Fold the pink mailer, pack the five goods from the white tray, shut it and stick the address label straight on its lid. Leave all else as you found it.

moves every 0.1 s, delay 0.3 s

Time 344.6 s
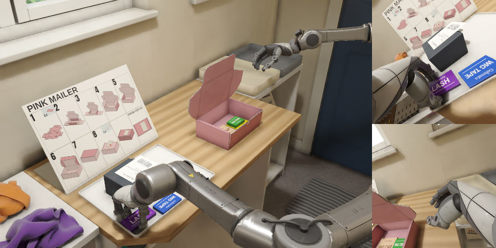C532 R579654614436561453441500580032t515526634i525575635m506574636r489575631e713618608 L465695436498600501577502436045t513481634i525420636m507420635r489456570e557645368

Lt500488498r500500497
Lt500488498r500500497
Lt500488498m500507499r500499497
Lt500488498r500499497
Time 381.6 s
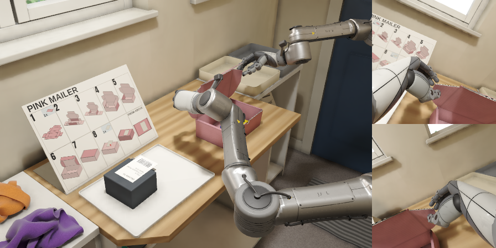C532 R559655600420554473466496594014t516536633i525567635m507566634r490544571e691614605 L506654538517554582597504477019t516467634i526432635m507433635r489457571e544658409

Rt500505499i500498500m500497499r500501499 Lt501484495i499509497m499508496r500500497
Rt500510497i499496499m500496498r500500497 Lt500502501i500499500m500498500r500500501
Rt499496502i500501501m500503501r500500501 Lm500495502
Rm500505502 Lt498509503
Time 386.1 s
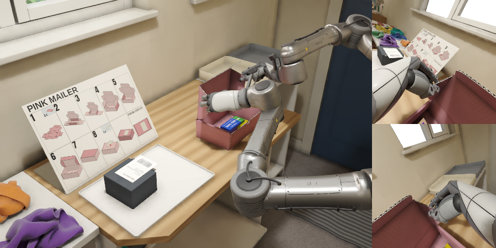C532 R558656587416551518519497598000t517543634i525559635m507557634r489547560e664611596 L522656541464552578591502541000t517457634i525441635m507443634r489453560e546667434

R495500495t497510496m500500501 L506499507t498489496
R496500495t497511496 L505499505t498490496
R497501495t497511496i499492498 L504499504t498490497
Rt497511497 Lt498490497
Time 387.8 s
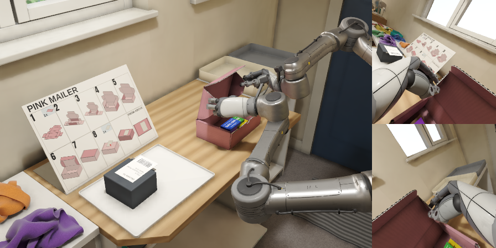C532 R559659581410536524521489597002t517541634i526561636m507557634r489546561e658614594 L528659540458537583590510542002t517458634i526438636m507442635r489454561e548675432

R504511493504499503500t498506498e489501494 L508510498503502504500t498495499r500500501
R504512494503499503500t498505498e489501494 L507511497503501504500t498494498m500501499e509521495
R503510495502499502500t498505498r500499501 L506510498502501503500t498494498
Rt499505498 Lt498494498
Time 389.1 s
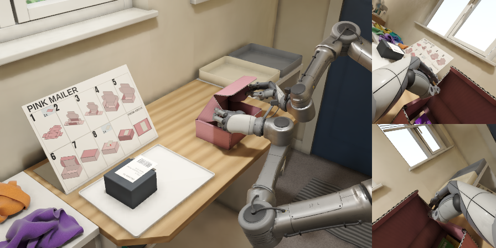C532 R564667577406520527523481595003t517541634i526562636m507557635r489545563e651616591 L533667536454521586589518543003t517459635i526438636m506443634r489454562e555694428

R502511496t499506498e490500493 L504512499500501501500t498495499e510517497
R502510495500499500500t499505499e490500493 L504511500500501501500t498495499e512518497
R501508496500499500500t499505499e491500493 L503509500500501501500t498494498
R500507497t499505498e492499493 L502507501t498495498
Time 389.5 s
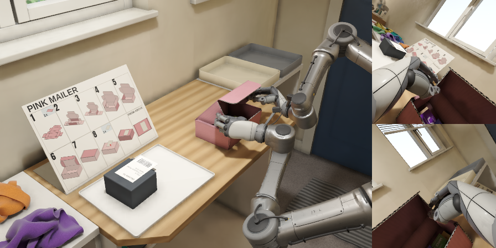C532 R566671576405518527523480595003t517541634i526562636m507557635r489545563e647616588 L534672535454520586588519543002t517459635i526438636m506443635r489454562e559701426

R500505497t499506498 L502505501t498494498
Rt499506498 Lt498495498
Rt499505498i499492497 Lt499495498
Rt499505498 Lt498495499
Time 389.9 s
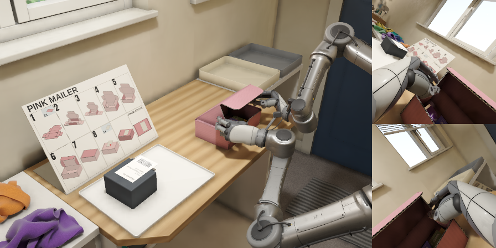C532 R567674575405517527523480595003t517540634i526562637m507557635r489545563e644616586 L535675534453519587588520543002t517459635i526438636m506443635r489454562e561705425

Rt499505499 Lt499495499
R500500499t499502500i499496499e498498497 L500500501500501500500t499498499i499503499
R502499499500500500500t500500501i499500500e497495495 L499500500500500500500t500500499i500499500
R503499499t500499500i499501500m500501500e497494494 L500500498m500499500
R504499499e498493494 L501499497t500501500i500499500
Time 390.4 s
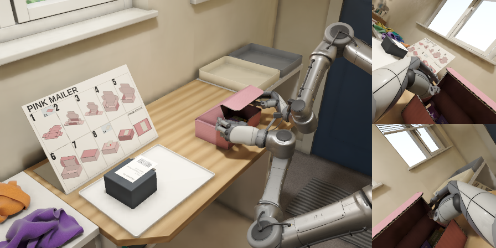C532 R567674575405517527523480595003t517540634i527563636m507557635r489545563e644615585 L535675534453518587588519543002t517459635i526437636m506443635r489454562e561705425

R505497498500499499500t500499499i500501500m500501500e499491495 L505497495t500502500i500499500m500499500
R506496497500498498500t500498500i500501500m500502500e501489496 L510496492i500499500m500498500
R508495496500496497500t499495500i500505499m500506500r500500501e504485496 L515495487t499505500i499496499m500494500r500500501
R511494496499495497500t499491500i499507499m500511500r500499504e508483497 L518494482498501500500t499508500i499494499m500490500r500501505
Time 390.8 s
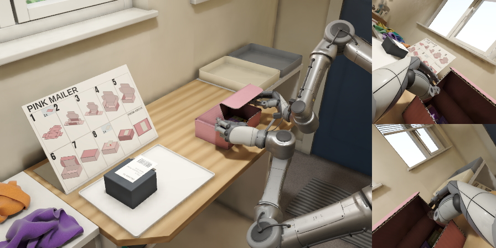C532 R568674575405517527523480595006t517539634i526565637m507559635r489545563e644612583 L535675533453518586588519543006t517460634i526435637m506442635r489454562e561705425

R511493497498494495500t498489500i500508499m500512500r500499506 L522490480495502501500t498510500i500492499m500488500r500501506
R510493500499492493500t498491500i500507500m500511501r500499506 L526484479491504501500t498511500i500492500m500488501r500501505
R508495503499490492500t499495500i500504500r500499504 L527480482488506502500t498511500i500491500m500489501r500501504e490485495
R505498506498488491500m500503500 L526479485485507502500t498511500i500490500m501489500
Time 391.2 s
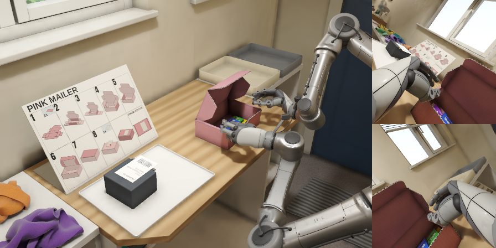C532 R572672573405523519515480597024t515531634i526572636m507570635r489544567e647604582 L543672526455521587589521541022t515468634i525429636m506431635r489455567e561706421

R503499507498488491500r500500501 L522479491484508502500t498511500i500490500m501489500
R502499508498489491500e534491514 L518479498484508502500t498511500i500490500m500489500r500500501e485472511
R502499507498489491500 L513480505484507502500t498510500i500490500m500489500
R502499508498488492500 L508480511484507502500t499507500i500492500
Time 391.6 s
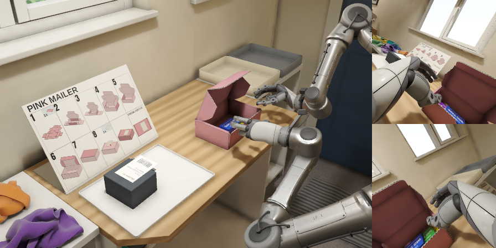C532 R574671575406535503497481598034t514526634i526576636m507576635r489543571e660597587 L554664520463538585591530527050t513482634i526416636m507417635r489456571e556698421

R501499508498488492500 L505480514484508502500e487466516
R500500507498489491500e530499511 L505480515485508502500
R498501506498489491500e528505512 L504480514485508502500
R497502506498488491500e523506510 L504481515484507502500
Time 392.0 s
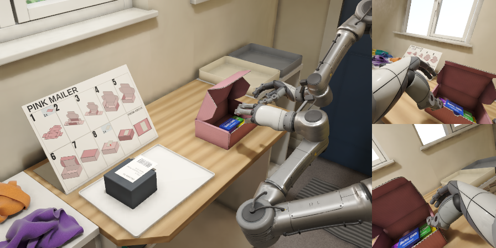C532 R574672577412546487478485596034t514526634i526576636m507576635r489544571e674594591 L558657524470556577593537509070t512492634i526406636m507406635r489456571e550685428

R496502505498488491500e518504507 L504481515484507502500
R495502504498488491500e512502504 L504481515485508502500
R495503503498489492500 L504482516485508502500
R496501503499491494500e500497498 L503483517485508502500e498463514
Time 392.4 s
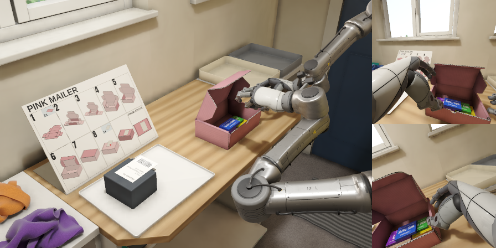C532 R573674579423556471461492592034t514526634i526576636m507576635r489544571e684595595 L559650530477573565591539489071t511493634i525405636m507406635r489456571e547670436

R497500502499493495500e499498499 L501486519485508502500e498457510
R499500501499495496500 L499489520485507502500e500461509
L497494523485507501500
R500499500 L495499526485508501500
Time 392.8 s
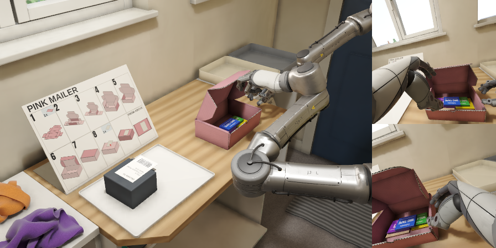C532 R571675580433563460448499585034t514526634i526576636m507576635r489544571e686594595 L560644538481585549588537470071t511493634i525405636m507406635r489456571e546653442

L494502528485508502500
L494503527486507502500
L494505526488507502500
L493507523490506502500
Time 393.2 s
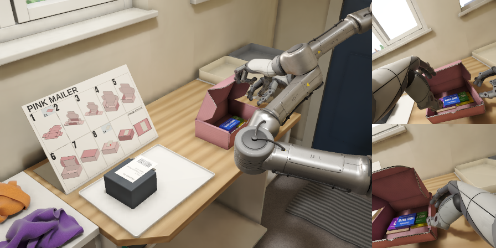C532 R571675580435564459446500584034t514526634i526576636m507576635r489544571e686593595 L558644548484594529583529452071t511493634i525405636m507406635r489456571e548642450

L494507518493504502500
L495507513496502501500m500499500
L497504507498501501500
L499502502
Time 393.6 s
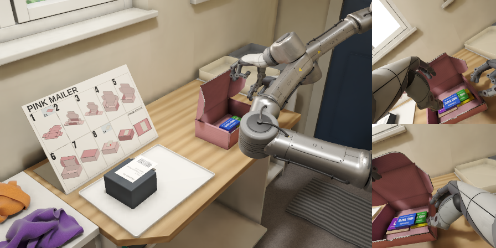C532 R571675580435564459446500584034t514526634i526576636m507576635r489544571e685593595 L556647558484598514578521441071t511493634i525405636m507406635r489456571e552638459

hold
hold
hold
hold
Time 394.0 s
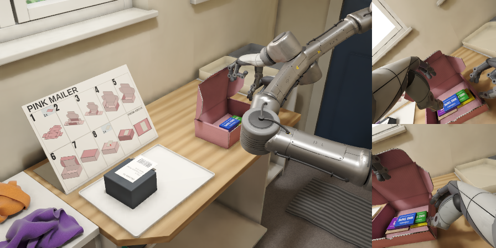C532 R571675580435564459446500584034t514526634i526576636m507576635r489544571e686593595 L555648560483598512577521440071t511493634i525405636m507405635r489456571e553638461

hold
L500499498
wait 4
L501499498t500501500i500499500
R503497500t500498500i500501500m500502500e504505503 L503499493501499499500t500497500i500502500m500504500
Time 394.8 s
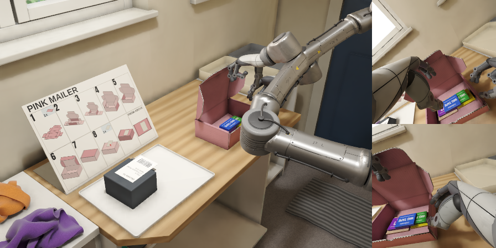C532 R571675580435564459446500584034t514526634i526576636m507576635r489544571e686593595 L555648560483598512577521440071t511493634i525405636m507405635r489456571e553638460

R507495501500502501500 L507499488503498499500t501494500i500506500m500507500e496503492
R511492501500503501500i500501500e514507506 L511500483504497499500t502491500i500509500m500510500
R514490500500503501500 L513500478505497499500t502490500i500510500m500510500
R516489500501504502500 L515501473507496498500t502490500i500511500m500505500e492506482
R517488500501506502500 L516502470508494498500t501492500i500505500m500505500e491495476
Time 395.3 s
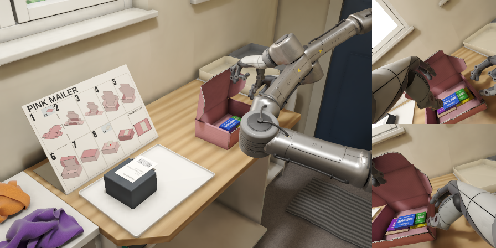C532 R574674581434563460448500586037t514524634i526577636m507578635r489544571e690595597 L558648556484597516579522443059t512487634i525411636m507413635r489456571e551639457

R515486500500507503500 L512502468509493497500t500497500i500505500m500504500e491493473
R512484500500507503500 L507501468511492496500t500501500m500501500
R507484501501508503500 L498502473512491496500t500494499i500506499m500503499r500500499
R504485501501508503500 L489504477512491496500t500499500i500500499m500501500r500501500
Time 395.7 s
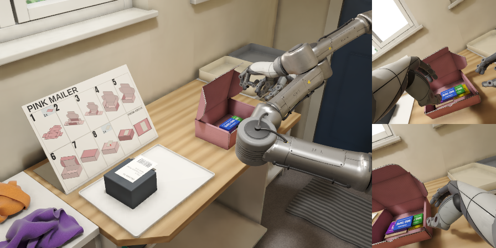C532 R581668582427561467457497590038t514524634i526577636m507578635r489544571e698595598 L564649543484595528585528454040t514477634i525421636m507421635r489456571e548638448

R502485501500508503500 L484504480512491496500t500499500i500499500m500501500e494517475
R501486501500508503500 L484503481513491496500r500500501
R500487500501508503500 L485502481513490496500
R499488499501508503500 L485502481513490497500
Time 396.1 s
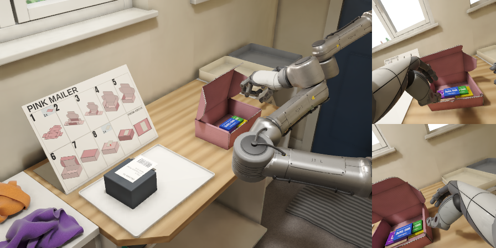C532 R582661584422557477468495595038t514524634i526577636m507578635r489544571e701594597 L559650534485588544591530472037t514476634i526423635m507422635r489457571e544645437

R498490499501508503500 L484503482513491497500
R497492500500509504500 L484504482513491497500
R496495500500509504500 L485504483513490497500e500518480
R495496500501508503500 L485503485513490497500
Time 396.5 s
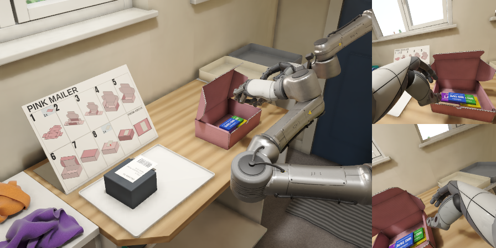C532 R582657584417554485478493597038t514524634i526577636m507578635r489544571e698593596 L554651528482580557595529488037t514476634i526423636m507422635r489457572e543654427

R495497500501508503500 L483503488513491496500
R495498500501508503500e478498494 L481504491513491496500
R494498500501509503500 L478504496514491497500
R494497500500509504500 L476504500514490497500
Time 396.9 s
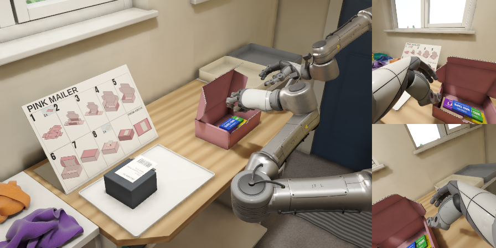C532 R580655585414550496491492599038t514524634i526577636m507578635r489544571e691592595 L546652522477569569597525507037t514476634i526423636m507422635r489457572e544662419

R494498500500508504500 L475504503513490497500e504518499
R495499500501508503500 L475505504513491497500
R496498499501507503500 L478504504512492498500
R496498499500506502500 L482503503510493498500
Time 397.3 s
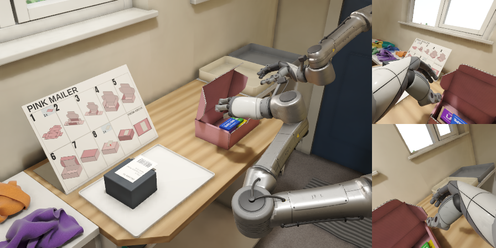C532 R577655586411546507504492600038t514524634i526577636m507578635r489544571e683591593 L535653522470555578595516525037t514476634i526423636m507422635r489457572e545670417

R498498500500504502500 L488501502507495499500
R499499500500503501500 L492500501505496499500e500503502
R500499500 L496499501
hold
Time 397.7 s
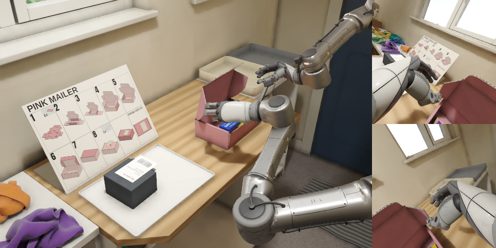C532 R575654587411543515513491599038t514524634i526577636m507578635r489544571e677591591 L527655524464545582593509536037t514476634i526423636m507422635r489457572e547676418

L501498499
hold
hold
hold
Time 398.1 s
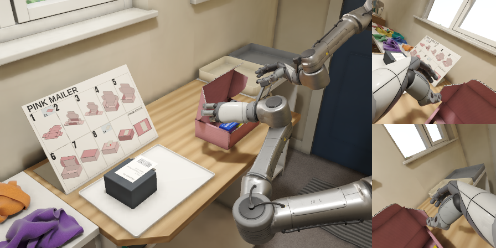C532 R575654587411543517514492599038t514524634i526577636m507578635r489544571e676592590 L526655524463543582592508538037t514476634i526423636m507422635r489457572e547676418

L501499500
hold
hold
L501499500
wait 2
R498500500t501504500i500496500m500497500 L500499502t501497500i500504500m500503500
R495501502500500499500t501507500i500492500m500493500 L498500505499500499500t501493500i500507500m500507500
R492502503499500499500t502510500i500490500m500490500 L496501508t502490500i500510500m500509500
R490502503498501499500t502510500i500494500m500490500 L495501509499499498500t502490500i500506500m500510500
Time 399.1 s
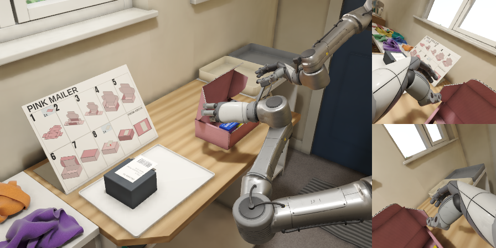C532 R575654587411543517514492599037t514524634i526577636m507578635r489544571e676592590 L526655524463543582592508538037t514476634i526423636m507422635r489457572e547676419

R487502503499501498500t501503500i500494500m500495500 L495502511499499498500t500497500i500506500m500505500
R486502503499500498500t500503500m500496500e487501496 L494502512499500498500t500497500i500504500m500504500
R485503503498500498500t500503499i499497499m500498499 L494502513498500498500t500498499i500503499m500502499r500500499
R486502504498501498500t501512497i499494498m499494498r500500498 L494501513498499498500t501488497i499506498m500506498r500500497
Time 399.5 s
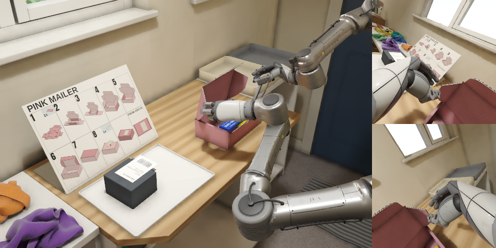C532 R570655588412545517515493599015t516535634i526567636m507566635r489544571e672593590 L523655528463545581592506539016t516465634i526433636m507433635r489457572e547676423

R488502503t500501500i500499500m500499500r500500501 L495501511t500499500i500501500m500501500r500500499
R490502502499500499500t500502500i500498500m500499500r500499500 L496501509499500499500t500497499i500502499m500501499
R493501501499500499500t499495502i501503501m500502501r500500501 L497500507499500499500t500492497i499505498m499504498r500499498
R496500501 L498499504t499503501i500498501m500499501r500500501
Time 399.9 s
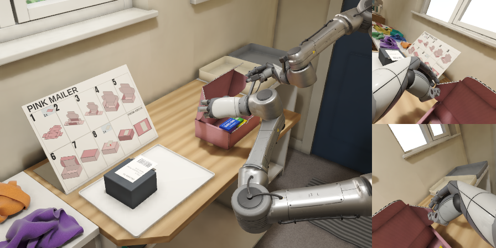C532 R564657590414548516516495599003t517542633i525561634m507562634r489544570e668593588 L520657534464549580592504539004t517458633i525438634m507438634r489457570e547675428

Lm500497502
L501499500t499500500i500498500m501500500r500500501
Lt500502501i500499500m500499500r500500501
hold
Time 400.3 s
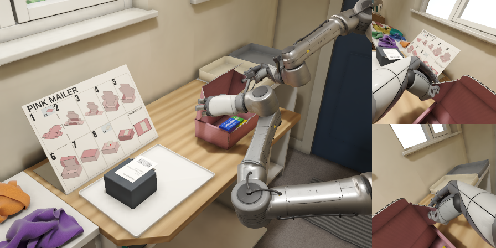C532 R561658591414549516516496599010t516538635i526563635m507563635r489543571e666594588 L519657536464550579592504539005t517459633i525439635m507437634r490456570e547674430

Rt501503500i500498500m500499500 Lt500502501m500500501
Rt501506500i500495500m500495500 Lt501496500i500504500m500504500
Rt501506500i500494500 L501500500t501495500
Rt501506500i499494500m500495500 Li500505500m500505500
Rt500503499i499499499m500499499 Lt501496500i500504500m500499500
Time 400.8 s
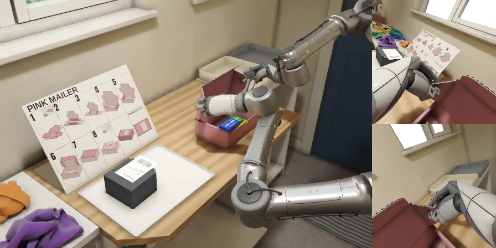C532 R561658591414549516516496599005t517540635i526562636m507562635r489544571e666594588 L519657537464550579592504539007t517461634i525437635m507438635r490457572e547674430

Rt501507497i499498498m500497498r500500498 Lt500501500i500504500m500499500
Rt501508497r500500497 Lt500497499i500501500m500502499r500500499
Rt501508497i500497499m500496498r500500497 Lt501493497i499502498m500505498r500500497
Rt500507498r500500497 Lt501492498
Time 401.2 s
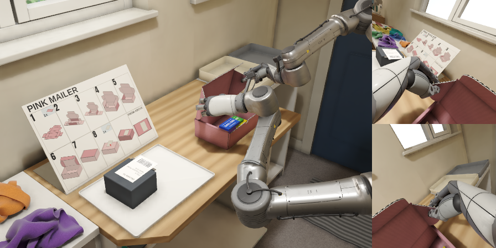C532 R561658591414549516516496599000t517542635i525558635m507560635r489544571e666594588 L519658537464550579592504539002t517458635i526442636m507439635r490457572e547674430

Rt500507498r500500497 Lt501493498i499503499r500500497
R501498499t500507498r500500497 Lt500493498m499504499r500500497
R500498497499501499500 L503498500500499499500t500494498r500500497e499496503
R499498494499502499500t500507498r500501497 L505498502499498498500t500494498r500500497
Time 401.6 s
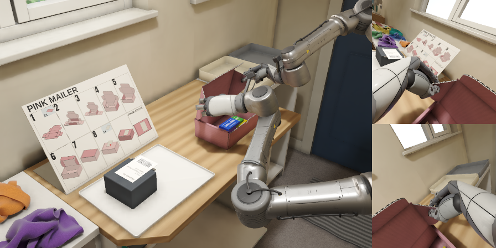C532 R561658591414549516516496599000t517543634i526558635m507560635r489544566e666594588 L519658537464550579592504539000t517457634i525442635m507440635r490456568e547674430

R498498492499501499500 L507499503
R497498491 L508498504t500493498r500499497
R496498491500500500500t500507498r500501499 L508498506
R496498491 L508498507
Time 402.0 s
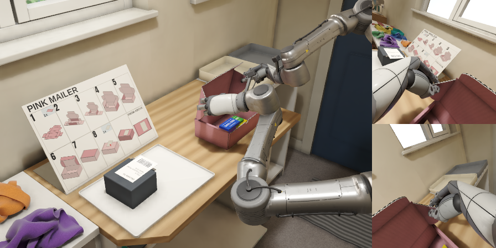C532 R560658589415550517517497598000t517543634i526558635m507559635r489545563e665594587 L520658538464551578591502541000t517457634i525442635m506441635r490456565e547673432

R495499491 L507499507t500493497m500501499r499499499
R494499491 L507499507t500493498
R495499492 L506500506
R495499493t500508497m500499500 L505500506t500494498m500502500
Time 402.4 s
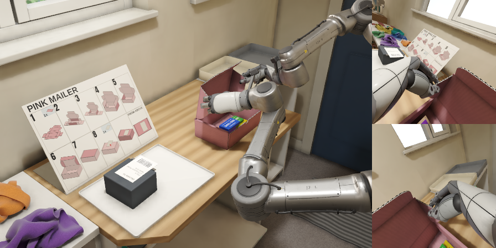C532 R558657585415550517518497598000t517543635i526560636m507558634r489545562e662594585 L523657541464551578591502541000t517458634i525440636m506442634r489455562e548673436

R496499495 L505500505
R497500496 L504500504
hold
hold
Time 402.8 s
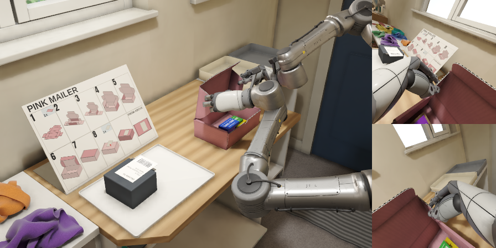C532 R556657584415550517518497598002t517542635i527562636m507559635r489545562e660594584 L524657542463551578591502542002t517459635i525438637m506442635r489455562e548673439

hold
R500500496501499501500t501508498 L503501501501501502500
R502501494503499503500 L504502500502501503500
R504503493504498504500 L505505497504502504500
R505505492505498506500e492503497 L506506495505502506500e500509488
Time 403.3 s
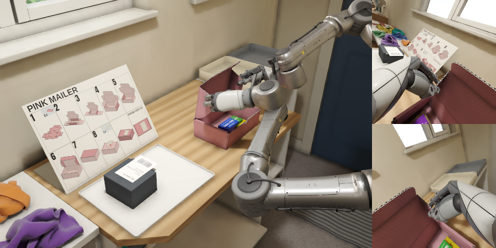C532 R556657583415550518519497598002t517542635i527563636m507559635r489545562e659594584 L525657542463551578591503542003t517459635i525438637m506442635r489455562e549674439

R506507492506499507500 L508508494505501507500
R506508491506499507500 L509509495506501507500
R506509492506499507500 L509510496506502507500
R506509493506499507500 L508510496505502507500e507522491
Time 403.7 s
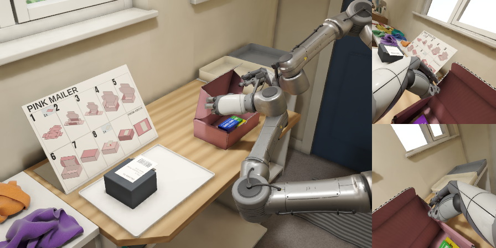C532 R558659582412543520519492598002t517542635i527563636m507559635r489545562e656595582 L526659541459543580590507542003t517459635i525437637m506442635r489455562e549677435

R505510493505499506500 L508511496504501506500
R505510493504499505500 L508512497504501505500e509523495
R505511493504499505500 L507512498504501505500e510524494
R504512493504498504500 L506512498504501505500e510523494
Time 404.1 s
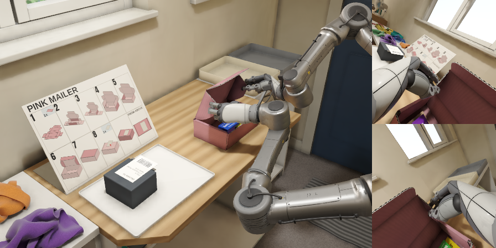C532 R561662579408532524520486597002t517542635i527563636m507559635r489545562e651599582 L529662538456533583590513543003t517459635i526437637m506442635r489455562e551685431

R504512494503498503500e487509495 L506512498503501504500e509520494
R504512494502499503500e487506492 L506513498502502503500e509519494
R503511495e487505491 L506513498
R503512495501499501500e488505491 L505513498500501501500
